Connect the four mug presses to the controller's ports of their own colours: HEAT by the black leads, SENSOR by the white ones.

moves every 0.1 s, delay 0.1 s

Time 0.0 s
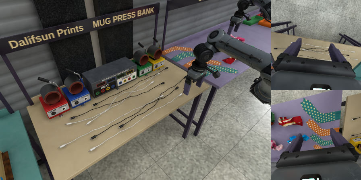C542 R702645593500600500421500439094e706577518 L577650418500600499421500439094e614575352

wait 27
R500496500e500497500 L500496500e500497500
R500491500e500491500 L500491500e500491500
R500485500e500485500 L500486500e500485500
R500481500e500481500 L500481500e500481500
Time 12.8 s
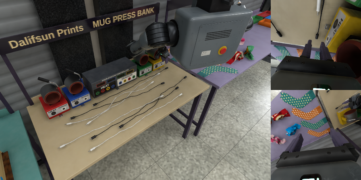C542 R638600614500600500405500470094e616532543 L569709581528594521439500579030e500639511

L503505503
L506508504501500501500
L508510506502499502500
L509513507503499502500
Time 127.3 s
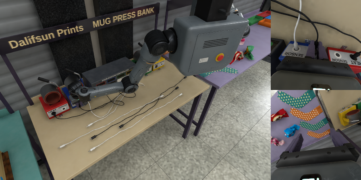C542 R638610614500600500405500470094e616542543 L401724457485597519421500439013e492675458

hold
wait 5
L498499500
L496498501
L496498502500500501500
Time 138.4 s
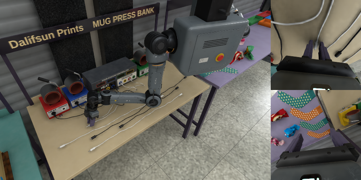C542 R638610614500600500405500470094e616542543 L427731421481597483566500425023e528682435

L500500500500500500477
hold
hold
hold
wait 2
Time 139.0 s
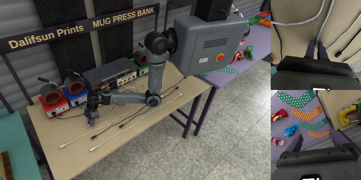C542 R638610614500600500405500470094e616542543 L427731421481597483566500425012e528682435

hold
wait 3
L500495500
L499491500
L497485500500502500500
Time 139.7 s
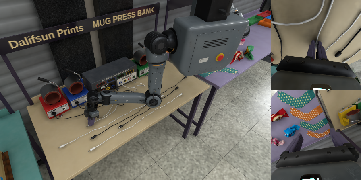C542 R638610614500600500405500470094e616542543 L427731421481597483566500425010e528682435

L495481500500505500500
L490479502500510500500
L486480504500514500500
L484484504500516500500
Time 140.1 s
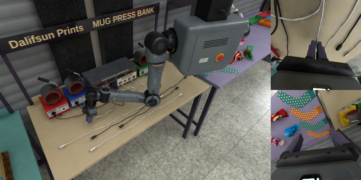C542 R638610614500600500405500470094e616542543 L425724421480597484561500421010e526682436

L484489503500517500500
L484494503500518500500
L483497504500518500500
L483498504500518500500
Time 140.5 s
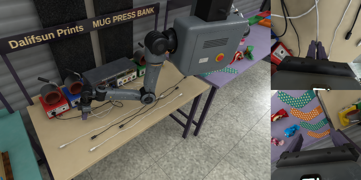C542 R638610614500600500405500470094e616542543 L417718423476597491536500407010e519683442

L483499504499518500500
L484500504499518501500
L485500503500517501500
L485500504500517500500
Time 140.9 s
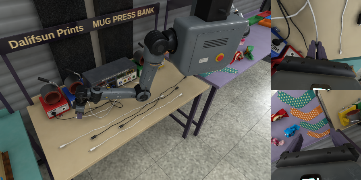C542 R638610614500600500405500470094e616542543 L410717425474597497509499400010e511682448

L484500504500518500500
L485501503500518500500
L487501503500517500500
L487501504500517500500
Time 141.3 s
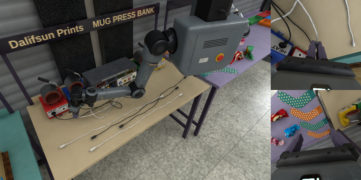C542 R638610614500600500405500470094e616542543 L403718427475597505481500402010e502679451

L487502504500518500500
L488502504500518500500
L488503504500518500500
L488503505500517500500
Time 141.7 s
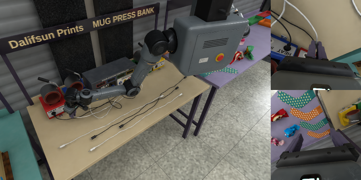C542 R638610614500600500405500470094e616542543 L397718429477597511455500411010e494676452

L488503505500517500500
L487504506500518500500
L485505507500517500500
L484506511500514500500
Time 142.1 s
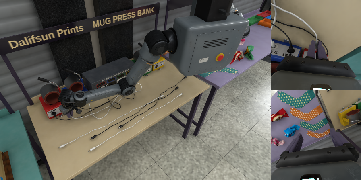C542 R638610614500600500405500470094e616542543 L392720431481597517432500426010e486672450

L484506515499511500500
L485505516
L488503514
L492501511
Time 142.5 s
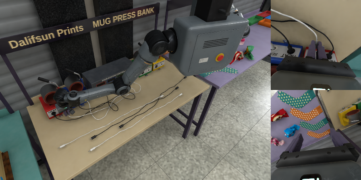C542 R638610614500600500405500470094e617542543 L385723437485597519421500438010e480668447

L494500507
hold
hold
L500500500
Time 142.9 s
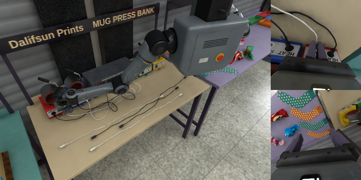C542 R638610614500600500405500470094e616542543 L382723441484597519422499438010e478667447

L500500501501501500500
hold
L500500500500500500500
hold
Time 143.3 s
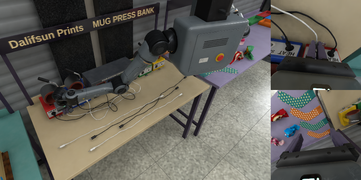C542 R638610614500600500405500470094e616542543 L382723441484597520421500439010e478667447

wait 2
L499500500
L499500501
L498500502
L498500502
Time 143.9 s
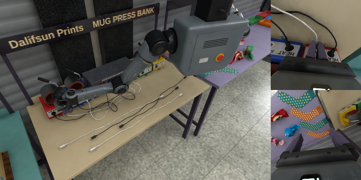C542 R638610614500600500405500470094e616542543 L382723441484597520421500438010e478667447

L499500501
hold
hold
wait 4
L500500501499500500500
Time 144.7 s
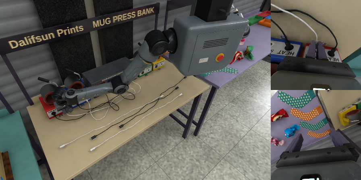C542 R638610614500600500405500470094e616542543 L381723441484597520421500438010e477667447

L499500501
L499499502
L498499502
L497500503
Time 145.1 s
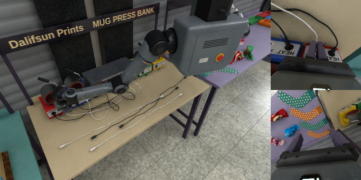C542 R638610614500600500405500470094e616542543 L381723442484597519421499438010e477667447

L497500504
L498500503
hold
hold
L498500502
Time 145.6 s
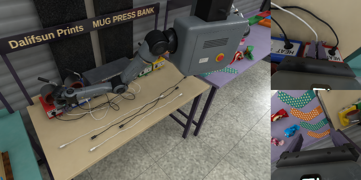C542 R638610614500600500405500470094e616542543 L380723443485597519421499438010e477666447

L498500503
L498500503
L497500504
L498500503
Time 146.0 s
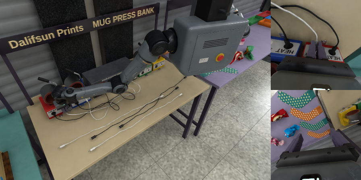C542 R638610614500600500405500470094e616542543 L380723443485597519421499438010e476666447

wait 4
L498499503
L497499504
L496499505
L496499506
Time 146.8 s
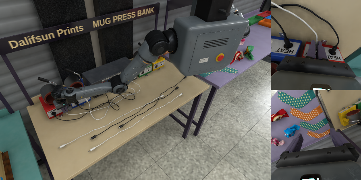C542 R639611614500600500405500470094e616542543 L380723444485597518421499438010e476666447

L495499507
L495499508
L494499508
L495499508
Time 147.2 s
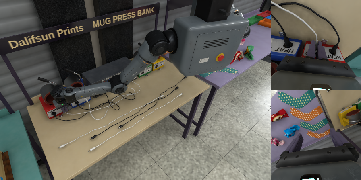C542 R639611614500600500405500470094e616542543 L379723444485597518421499438010e475665447

L495498508
L494498508
L494498508
hold
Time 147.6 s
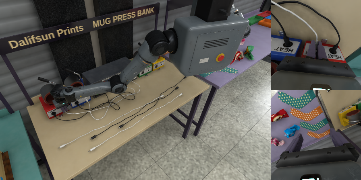C542 R639611614500600500405500470094e616542543 L379723445486598517421499438010e475665447

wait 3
L496498506
L497499504
L499500502
L500500501
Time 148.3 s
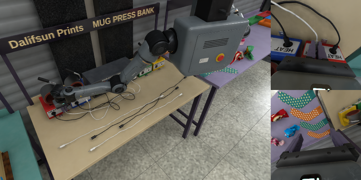C542 R639611614500600500405500470094e616542543 L379723445486597517421499438010e475665447

L501501500
L501501499
L502501499
hold
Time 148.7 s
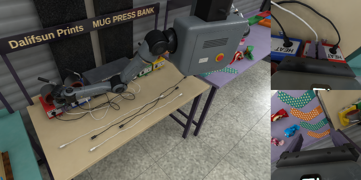C542 R638610614500600500405500470094e617542543 L379723445484597519421499438010e476665447

hold
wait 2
L501500499500500499515
L500500500500500499513
hold
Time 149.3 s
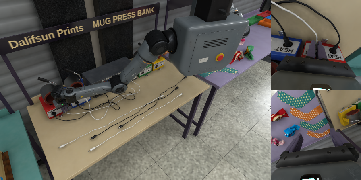C542 R638610614500600500405500470094e616542543 L379723445484597519421500438010e476665447

hold
hold
hold
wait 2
L504489495
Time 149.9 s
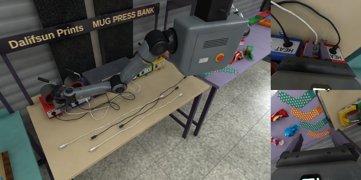C542 R638610614500600500405500470094e616542543 L379723445485597519421500438023e475665447

L508478489
L511475486
L512477486
L508486492
